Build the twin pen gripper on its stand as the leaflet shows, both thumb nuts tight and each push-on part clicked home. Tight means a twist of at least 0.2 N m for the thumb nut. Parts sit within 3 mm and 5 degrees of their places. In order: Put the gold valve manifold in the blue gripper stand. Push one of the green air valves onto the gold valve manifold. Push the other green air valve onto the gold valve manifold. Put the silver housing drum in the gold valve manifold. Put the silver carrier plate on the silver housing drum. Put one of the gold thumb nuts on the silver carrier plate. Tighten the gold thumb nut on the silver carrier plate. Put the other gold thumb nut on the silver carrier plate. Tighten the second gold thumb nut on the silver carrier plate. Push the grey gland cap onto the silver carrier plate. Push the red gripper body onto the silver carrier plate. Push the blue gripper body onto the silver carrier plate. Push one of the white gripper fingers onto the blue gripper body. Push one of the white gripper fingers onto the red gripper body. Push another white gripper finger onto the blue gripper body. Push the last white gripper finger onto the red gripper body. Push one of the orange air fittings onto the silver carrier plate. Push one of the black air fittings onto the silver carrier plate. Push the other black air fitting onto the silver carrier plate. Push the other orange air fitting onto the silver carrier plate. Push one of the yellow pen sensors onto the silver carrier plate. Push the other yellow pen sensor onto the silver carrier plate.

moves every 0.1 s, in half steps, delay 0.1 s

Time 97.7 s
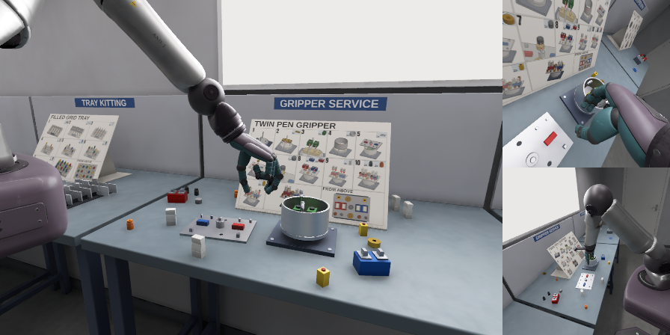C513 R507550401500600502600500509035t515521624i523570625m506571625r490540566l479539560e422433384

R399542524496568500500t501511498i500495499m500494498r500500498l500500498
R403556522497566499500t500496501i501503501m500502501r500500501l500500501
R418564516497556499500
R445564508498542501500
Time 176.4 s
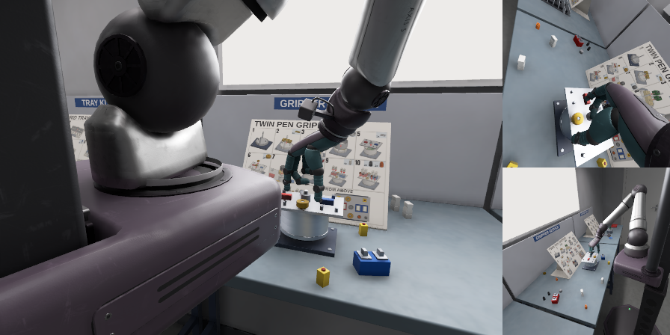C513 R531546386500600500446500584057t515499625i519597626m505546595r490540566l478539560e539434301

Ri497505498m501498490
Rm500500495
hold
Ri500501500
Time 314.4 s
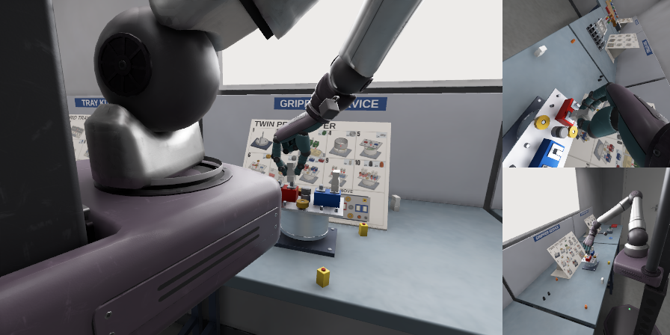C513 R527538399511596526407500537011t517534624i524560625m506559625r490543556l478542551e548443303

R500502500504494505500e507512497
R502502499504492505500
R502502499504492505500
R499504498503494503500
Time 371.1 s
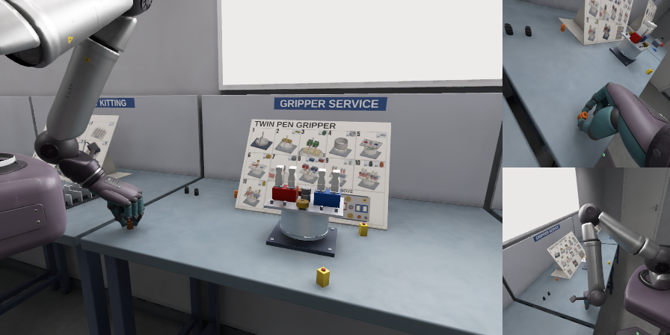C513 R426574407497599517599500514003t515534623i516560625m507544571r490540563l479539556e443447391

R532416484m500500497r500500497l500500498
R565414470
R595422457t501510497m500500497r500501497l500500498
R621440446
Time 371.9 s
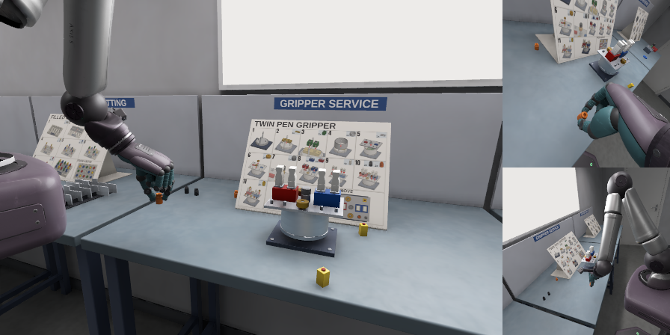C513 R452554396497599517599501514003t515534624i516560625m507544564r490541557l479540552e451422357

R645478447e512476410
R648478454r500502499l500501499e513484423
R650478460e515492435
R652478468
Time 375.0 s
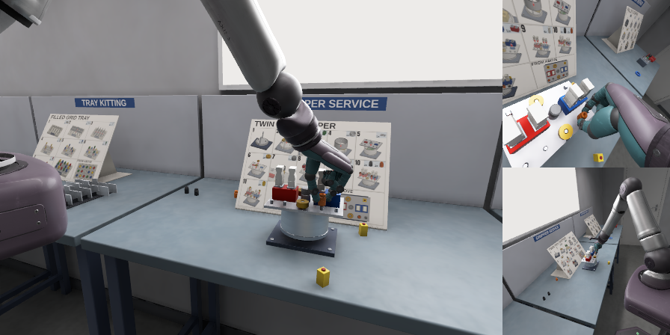C513 R541549382498599517599500514004t516534624i516560625m507545563r490543556l478542550e470427341

hold
R499504498
hold
hold
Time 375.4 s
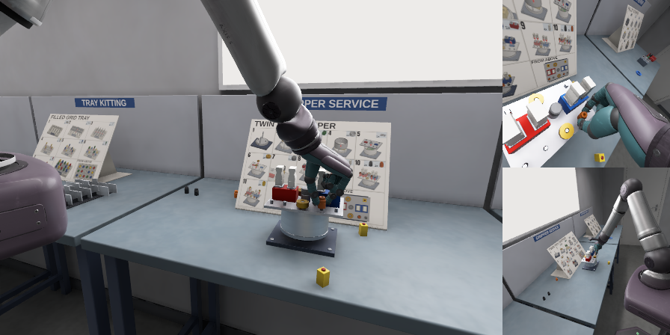C513 R541550382498599517599500514004t516534624i516560625m507545563r490543556l478542550e471428340

hold
R497500499t502512496i502487495l500500501
R497502499i501488496
Rt500504499i500496499l501500500
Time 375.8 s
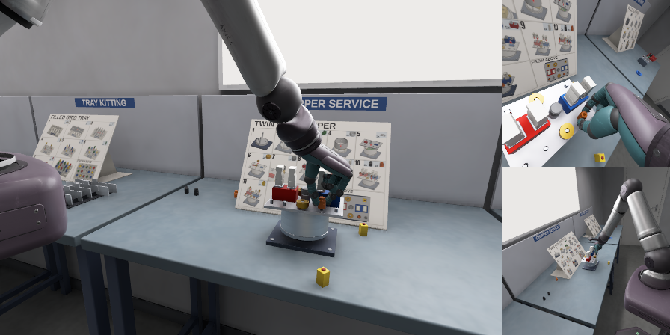C513 R541551382498599517599500514003t516534624i516560625m507545563r490543556l478542551e471428339

R499502498t500499500i500501500l500500499
Rt500496500i500503500
R499498498i500503500
R497482499
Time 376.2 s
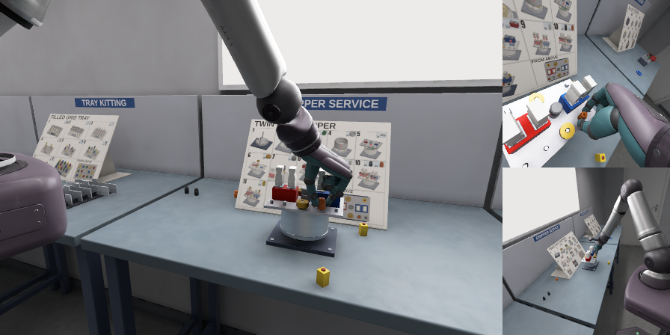C513 R541551382498599517599500514006t516532624i516561625m507545563r490543556l478542550e472429339

R497468499t499505500i500495500m499499511r500497510l501497509
R497466499t499504500i500495500
R497478499t499504500i500494500
Rt500504500i501495500m500500503
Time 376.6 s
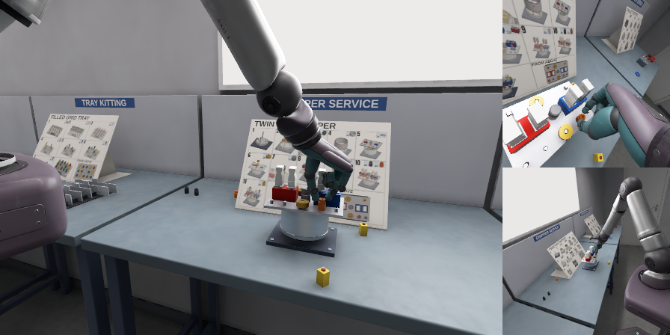C513 R541547382498598517599500514003t515534624i516560626m506543571r490541563l478539557e468426342

R499500498i501495500r500500501
R499502498t500504500i501494500
R499504498t500504500
R497504499t500504500
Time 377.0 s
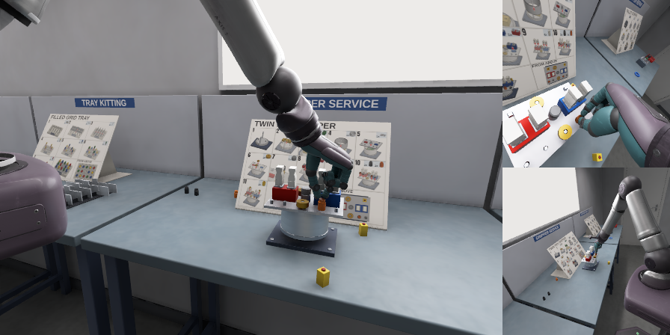C513 R540547382498599517599500514000t515537624i517554626m506543574r490540566l478539559e467426343

R499506498t500504500
R497510499t500501500i500496499
R499514498t501509497i502489496m500500499r500500499l501500499
R497518499t502516494i503482493m500500497r500500497l501501498e523512482
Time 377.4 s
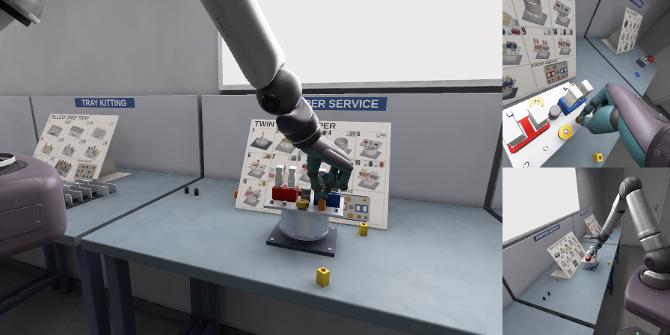C513 R541547382498598517599500514000t515540625i517552626m506543574r490540566l478539559e468426342

R497524499t502522490i504477489l501501497
R497526499t502521491m500500497r500500497
R497528499m500500497r500500497l501500498
R496528500499500503500m500500497l500500498
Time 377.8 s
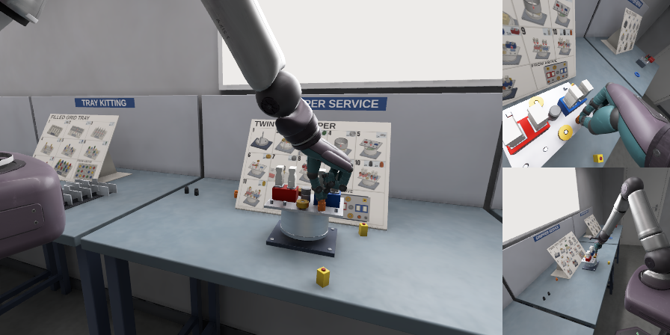C513 R541548382499598518599499514000t515541624i517549625m506543571r490540563l479540556e470427339

R496526500m500500497r500500497l500500498
R496520500m500500497l500500498
R496510500i504479490
R496500500t501513495i502487494m500500501r500500501l501500500
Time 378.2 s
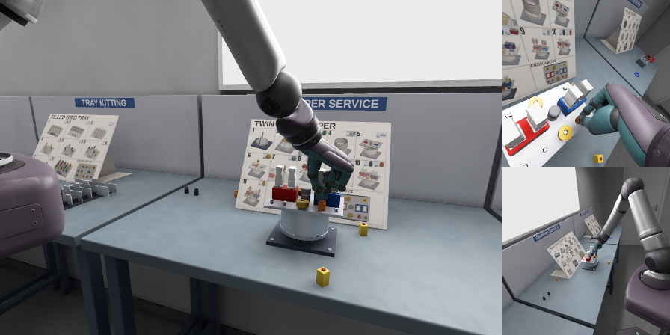C513 R541548382499598518599499513000t515541624i517550625m506544568r490540560l479540554e470427339

R496492500t500499499i499502499m500500505r500500502l500500504
R495490498t500490500i498513500m500500506r500500506l500499503
R496490500t500489501i498513500m500500506
Rm500500502l500500502
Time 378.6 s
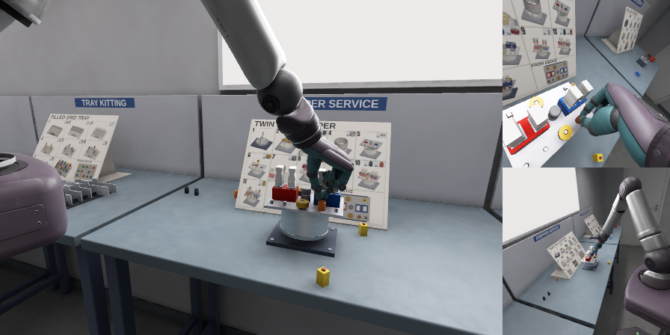C513 R541547382497598517599500514000t515539623i516553625m506543571r490540562l479539556e468426342

R499500498m500500502r500500502l500500502
R499518498
R499534498l500500502
R499532498
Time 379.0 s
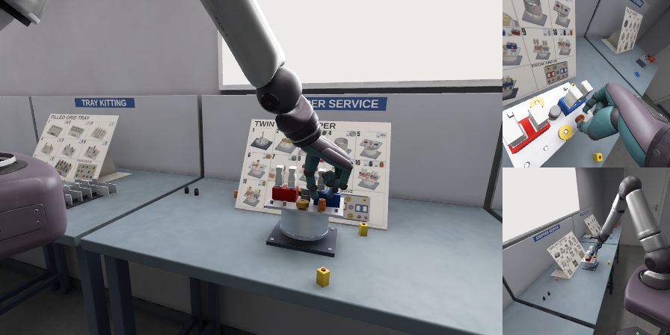C513 R540547382497599517599500514009t515530625i516564625m506543574r490540566l478539558e468426342

R499518498
hold
hold
hold
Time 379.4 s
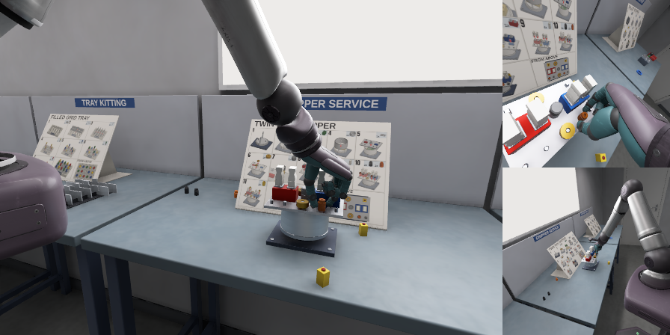C513 R541552382497598517599500514009t515530625i516564625m506543574r490540566l478539560e473429338

Rt500506500i500496500
hold
Rt500506500i500495500
Rt500504499i500497499
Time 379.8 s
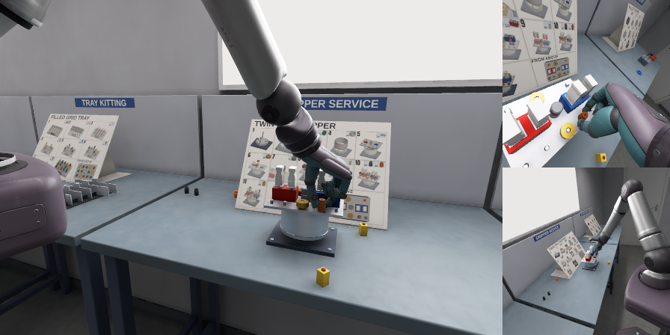C513 R540552382497598517599500514004t515533625i515561626m506543574r490540566l478539560e473429338

Rt501512496i502489496m500500498r500500498l501500498
Rt502519493i503482493m500500497r500500497
R499500498t502522491i503480492m500500497l501501497
Ri503480492m500500497r500500497
Rm500500497r500500497l501500498
Ri504480492m500500497r500500497l500500498
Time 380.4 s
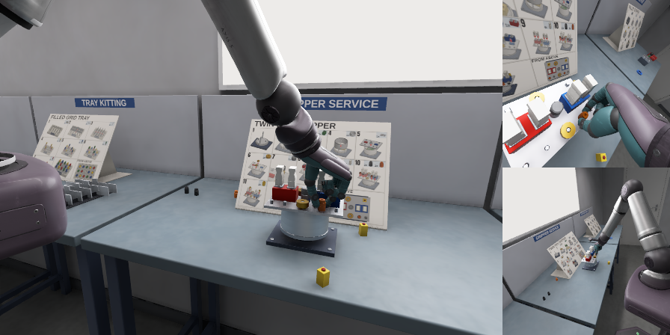C513 R540552382497598517599500514002t515535624i515560625m506544571r490540563l479540556e473429338

Rm500500497r500500497l500500498
hold
Rm500500497r500500497l500501498
hold
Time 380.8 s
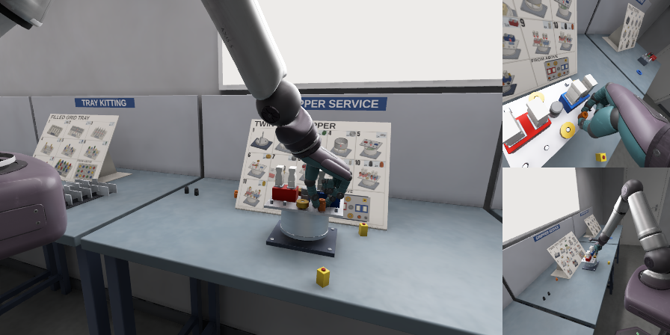C513 R540552382497598517599500514002t515535624i518560625m506544567r491540560l479540554e473429338

Rt502520492m500500497r500501498l500501498
R498496501t502519493i501481493m500500497l500501498
R497494499i501482493m500501498r499501499
R497494499t503518493i502483493m500501498r499501499
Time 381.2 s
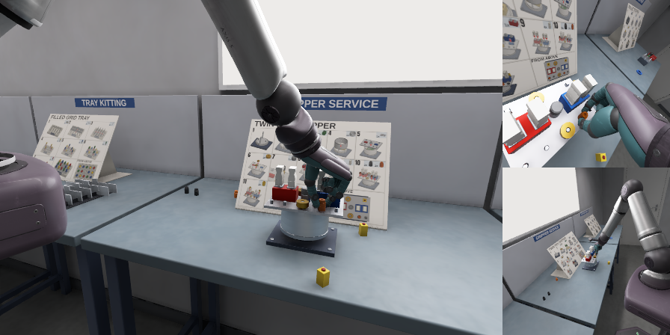C513 R540552382497598517599500514002t515535624i517560625m506544564r491541557l478541552e473429338

Rt503518494i503483494
Rr500502499
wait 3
R498498501t502513496i502487496
R498500501t501504499i501496499
Rt500499500i500501500
Rt500497500i499503500
Rt500497500i499504500
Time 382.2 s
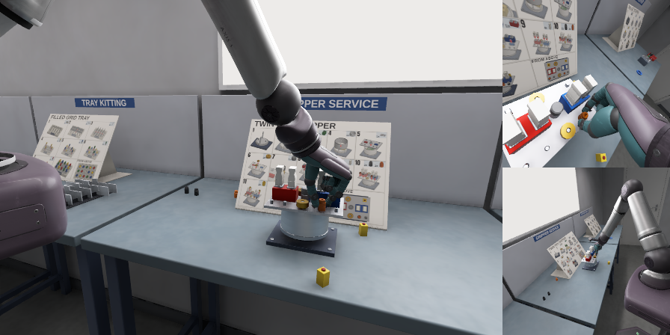C513 R540552382498598517599500514004t514534625i516561626m507545562r490543556l478542551e473429338

hold
Rt501497500i500501500m500500502r500499502l500499501
Rt501498500m500499505r500497503l500499503
Rm500499508r500498506l500499503
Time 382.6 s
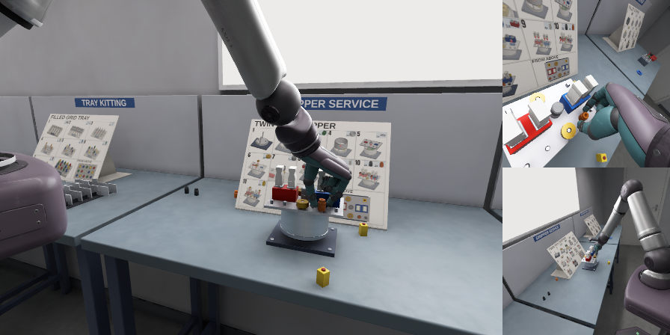C513 R540552382497598517599500514009t514531625i515565626m507545563r490543556l478541551e473429338

Rm500499505r500499504l501498506
Rr500500503l500500503
Rm500500502r500500502l500500503
Rr500500502l500500502
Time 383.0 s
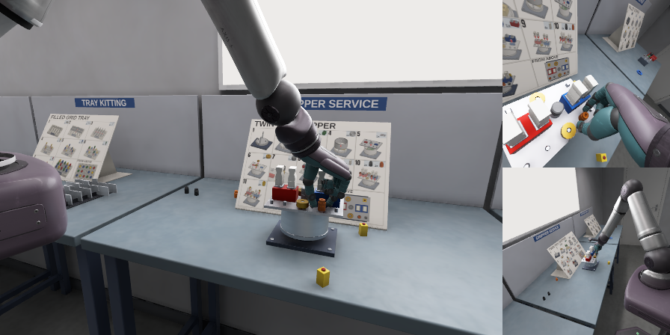C513 R540552382497598517599500514010t515529625i515565626m507543570r490540562l478540557e473429338

Rm500500502r500500502l501499503
R499496498m500500502r500500502l501500501
R498478496m500500502r500500502l501500501
R497456497m499500502
R486432502m499500502
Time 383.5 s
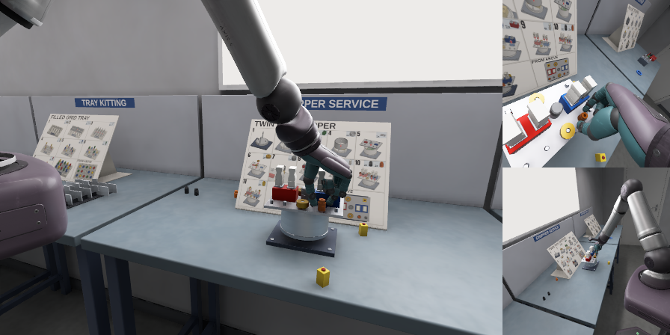C513 R541550382497598517599500514010t515529625i515565626m507543573r490540565l479539559e472428339

R471420508t500497500i500502500
R433434520
R391460529t500498500
R357492537
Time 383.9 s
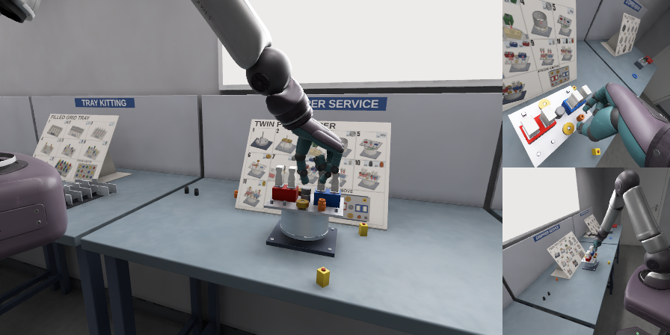C513 R536539384498598517599500514012t515527625i515566626m506543574r490540566l479539560e456421350

R343510539
R339520541
R342522542
R342522548
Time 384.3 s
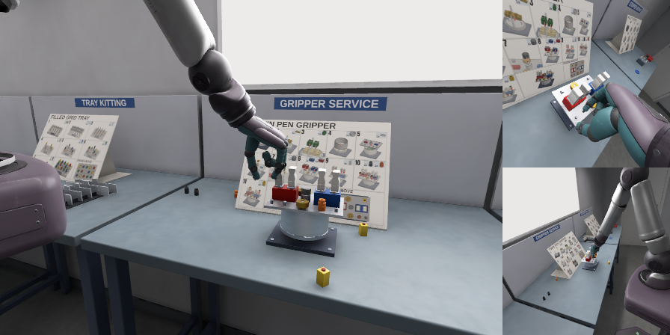C513 R511539391498598517599500513013t515527625i516566626m506543574r490540566l479539560e444416348

R346520553
R348520563
R355520573
R366520588
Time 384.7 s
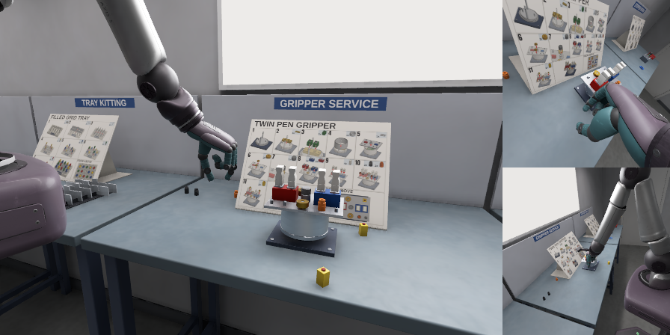C513 R481543402498598517599500513013t515527625i516566626m506543574r490540566l479539560e436414351

R377518603
R392518618
R406516632
R426514643
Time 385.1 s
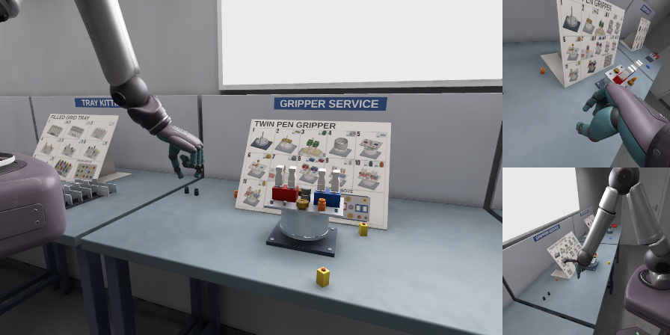C513 R461546421498599517599500513013t515527625i516566626m506543574r490540566l479539560e432418361

R443512651
R458510655
R465510657
R470522652
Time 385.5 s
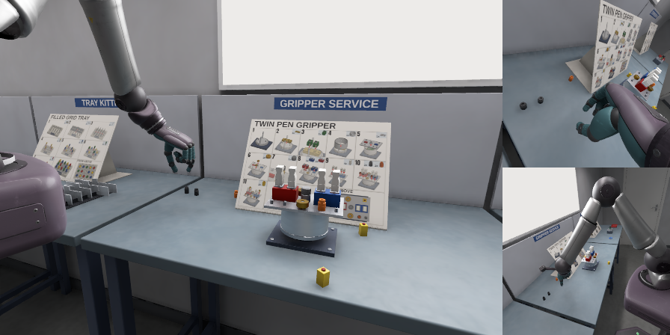C513 R451549447498599517599500513013t515527625i516566626m506543574r490540566l479539560e432427376

R471538645
R477558619
R484574590
R492574551
